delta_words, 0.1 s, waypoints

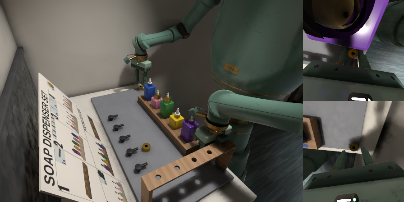R -42 427 871, 0 100 0, -75 0 66, 45. L 212 466 399, 0 100 0, 88 0 48, 29. Base. Camera 493, 2 54 84, 100 -4 0

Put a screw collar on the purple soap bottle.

R up 1 L right 0 tipaway 0 close 29 B500500499
